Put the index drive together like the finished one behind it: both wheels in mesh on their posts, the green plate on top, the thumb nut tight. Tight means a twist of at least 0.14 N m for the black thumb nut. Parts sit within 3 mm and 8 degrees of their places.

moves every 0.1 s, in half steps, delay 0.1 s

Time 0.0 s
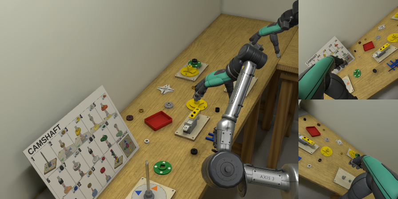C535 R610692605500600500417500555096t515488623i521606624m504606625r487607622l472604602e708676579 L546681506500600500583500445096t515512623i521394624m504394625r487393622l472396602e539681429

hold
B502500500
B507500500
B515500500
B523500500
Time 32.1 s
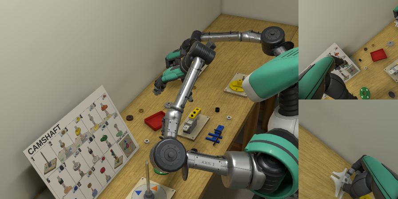C535 R521740650499600500413499550006t515530624i516557626m507545563r490542556l478542551e623681610 L514688528500600500584500445096t515512623i521394624m504394625r487393622l472396602e504688450

R565496506499522498500
R567494506500522500500
R569496507500522500500
R572496508499524498500
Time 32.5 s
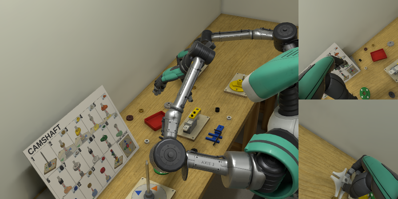C535 R535739651499600500422499563006t515530624i516557626m507545563r490542556l479542551e636679610 L514688528500600500584500445096t515512623i521394624m504394625r487393622l472396602e504688450

R575496509499522498500
R577494508499522498500
R578496507499522498500
R579496509499524498500
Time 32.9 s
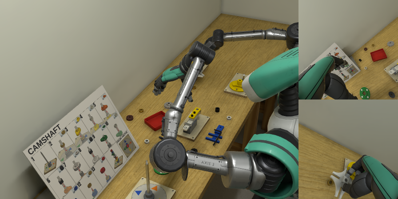C535 R550739653500600500433500574006t516530624i516557626m507545563r490542556l479542551e650681610 L514688528500600500584500445096t515512623i521394624m504394625r487393622l472396602e504688450

R579498509499522498500
R577498510499522498500
R577498508499522498500
R578498507499524498500
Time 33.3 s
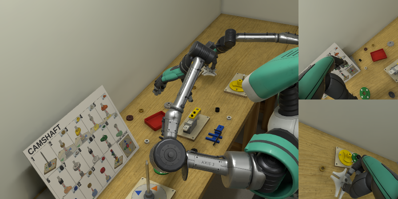C535 R565738655500600500446500584006t516530624i516557626m507545563r490542556l479542551e663690609 L514688528500600500584500445096t515512623i521394624m504394625r487393622l472396602e504688450

R578500506499524498500
R578500506499522498500
R577500508499522498500
R575500511499522498500
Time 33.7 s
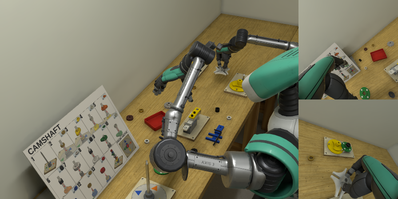C535 R581738656499600500460500592006t516530624i516557626m507545563r490542556l479542551e672708606 L514688528500600500584500445096t515512623i521394624m504394625r487393622l472396602e504688450

R573502510499522498500e522568478
R572508508501522497500
R569514505500522496500
R561522506499520496500
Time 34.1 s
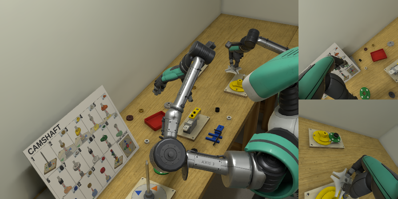C535 R595739657499600500475499597006t516530624i516557626m507545563r490542556l479542551e676722601 L514688528500600500584500445096t515512623i521394624m504394625r487393622l472396602e504687450

R550522506499514498500
R538518504499510498500
R526512500499508498500
R513504501
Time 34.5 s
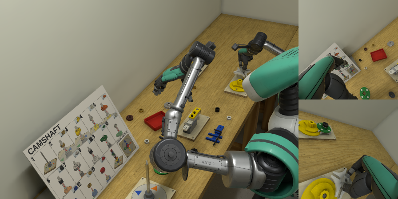C535 R604743658499600500484500599006t516530624i516557626m507545563r490542556l479542551e678729597 L514688528500600500584500445096t515512623i521394624m504394625r487393622l472396602e504688450

hold
hold
hold
hold
hold
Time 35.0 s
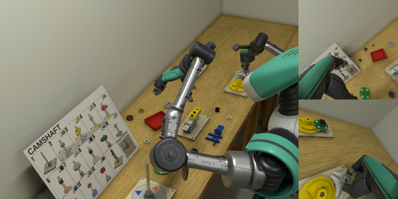C535 R605744658500600500486500599006t516530624i516557626m507545563r490542556l479542551e678729597 L514688528500600500584500445096t515512623i521394624m504394625r487393622l472396602e504687450

R502500499500496500500
R502500499503492501500
R502500499503488501500
R504500499503486501500
R502500499501488502500
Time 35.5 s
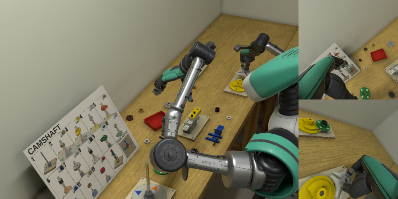C535 R605744658500600501479499598006t516530624i516557626m507545563r490542556l479542551e679731595 L514688528500600500584500445096t515512623i521394624m504394625r487393622l472396602e504687450

R502502499501490502500
hold
hold
hold
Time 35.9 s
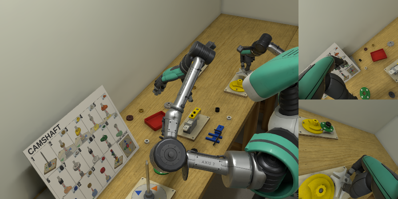C535 R605744658499600501474498597006t516530624i516557626m507545563r490542556l479542551e679733594 L514688528500600500584500445096t515512623i521394624m504394625r487393622l472396602e504687450

R500500500
R500502500
R500504500
R500506500
R500506500
R500506500
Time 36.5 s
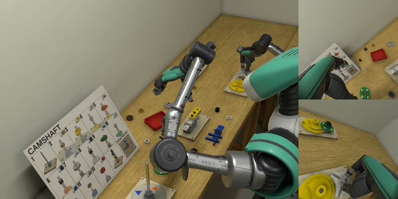C535 R605745658499600501474498597006t516530624i516557626m507545563r490542556l479542551e679733594 L514688528500600500584500445096t515512623i521394624m504394625r487393622l472396602e504687450

R500506500
R500506500
R501506497
R501508497
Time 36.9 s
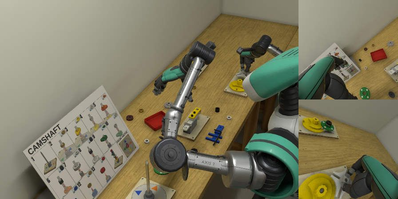C535 R605746658498600501474498597006t516530624i516557626m507545563r490542556l479542551e679734594 L514688528500600500584500445096t515512623i521394624m504394625r487393622l472396602e504687450

R501508497
R500506500
R500506500
R500506500
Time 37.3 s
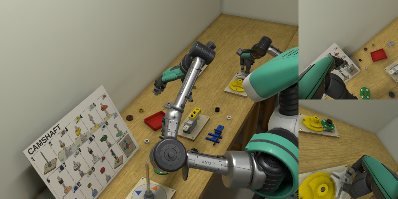C535 R605748658499600501474498597006t516530624i516557626m507545563r490542556l479542551e679735593 L514688528500600500584500445096t515512623i521394624m504394625r487393622l472396602e504687450

R499506498
R499506498
hold
R500504500
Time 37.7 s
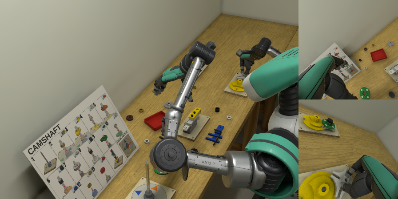C535 R605749658499600501474498597006t516530624i516557626m507545563r490542556l479542551e680735593 L514688528500600500584500445096t515512623i521394624m504394625r487393622l472396602e504687450

hold
hold
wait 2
R500500500
R500502500
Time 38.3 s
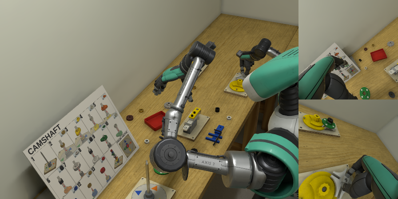C535 R605750658499600501474498597006t516530624i516557626m507545563r490542556l479542551e680735592 L514688528500600500584500445096t515512623i521394624m504394625r487393622l472396602e504687450

hold
R500502500
R500504500
R500506500
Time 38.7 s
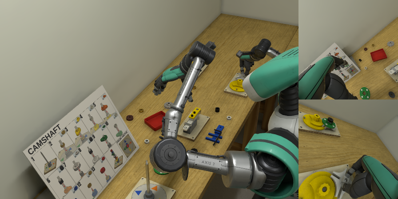C535 R605751658499600501474498597006t516530624i516557626m507545563r490542556l479542551e680735592 L514688528500600500584500445096t515512623i521394624m504394625r487393622l472396602e504687450

R500508500
R500506500
R502506499
R502506499e506498498
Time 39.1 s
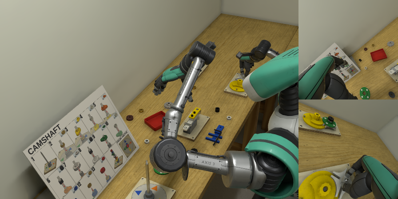C535 R605752658499600501474498597006t516530624i516557626m507545563r490542556l479542551e680736592 L514688528500600500584500445096t515512623i521394624m504394625r487393622l472396602e504687450

R500506500
R500504500t501521492i503481492r500501499
R500502500
hold
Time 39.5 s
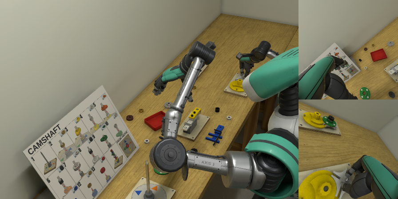C535 R605753658498600501474498597006t515530624i516557626m507545563r490543556l479542551e681736592 L514688528500600500584500445096t515512623i521394624m504394625r487393622l472396602e504688450

hold
Rt501514496i502487495
Rt500503499i500497499
Rt500499500i500501500
Rt500499500i500501500
Rt500498500i500502500
Rt500498500i499502500
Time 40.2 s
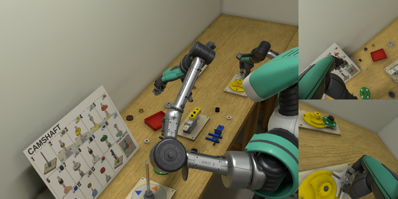C535 R605753658499600501474498597010t515528624i516560626m507545563r490543556l479542551e680736592 L514688528500600500584500445096t515512623i521394624m504394625r487393622l472396602e504688450

Rt500494500i499510500m500500502r500499502l500499501
Rt500487500i499517499m500497504r500498506l501497503
Rt500487500i499517499m500500505r500499504l500498505
Rt500489500i500513499m500499507r500499503
Rt500493500i500502500m500500506r500499505l500500502
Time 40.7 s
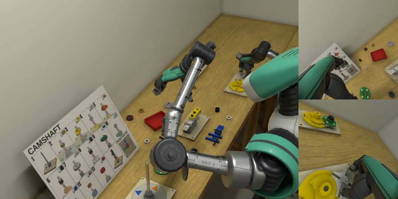C535 R605753658499600501474498597029t515516624i515576625m507544567r490541560l479539555e681736592 L514688528500600500584500445096t515512623i521394624m504394625r487393622l472396602e504688450

Rt500502501i500497501m499500506r500499506l501500504
R500500500t500506501
Rt500507500i500496500m500500502
Rt500502500i500499500l500500501
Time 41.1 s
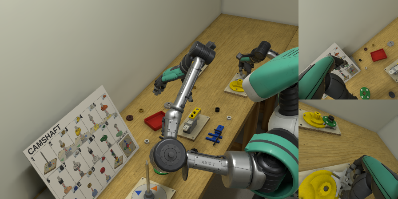C535 R605753658499600501474498597029t515516625i515576626m506544574r490540566l479539559e680736592 L514688528500600500584500445096t515512623i521394624m504394625r487393622l472396602e504688450

Rt501509499i501490499m500500499r500500499l500500499
Rt501517497i502483497m500500497r500500497l500500498e493516499
Rt502522495i503478495l501500497e481536495
Rt499497501i499505501m500500499r500500499l501500500e471548492
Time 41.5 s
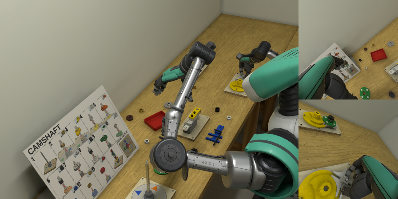C535 R606753658499600501474499597007t516530623i517560623m506543572r490540564l479539557e679739591 L514688528500600500584500445096t515512623i521394624m504394625r487393622l472396602e504688451

Rt499489502i498514503m500500502r500500502l500500502e464550491
R500500500t499488502i498516503l500500502e504494500
Rt500492501i499507501m500500502l500500502
Rt501495500l500500501
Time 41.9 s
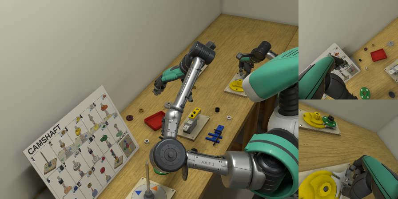C535 R605753658499600501474498597024t514520625i515574626m506543573r490540566l479539559e678740591 L514688528500600500584500445096t515512623i521394624m504394625r487393622l472396602e504688451

Ri500500499
hold
Rt500502500i500499500
Rt500500501i500503501
Rt500491502i500511502
Rt500480501i500522500
